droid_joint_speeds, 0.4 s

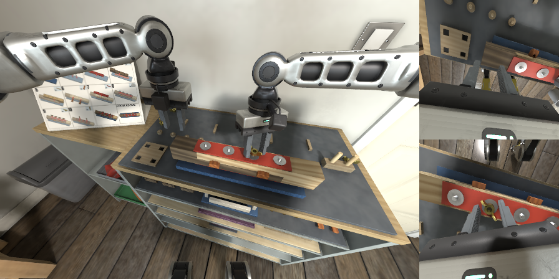R joints 104 36 -102 106 109 -89 55, 377 -128 117, -20 -3 -98, -23 97 1, 37. L joints 100 31 -90 98 99 -94 55, 442 102 162, 0 0 -100, -21 -98 0, 38. Torso joints 405. Base. Head 0 45. Camera 121 0 420, 71 0 -71, 0 -100 0

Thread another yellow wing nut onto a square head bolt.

[0.13, 0.03, 0.12, -0.04, 0.11, -0.17, -0.54, 0.66, 0.00, 0.00, 0.00, 0.00, 0.00, 0.00, 0.00, 0.66, 0.002, 0.000, 0.000, 0.000, 0.00, 0.00]
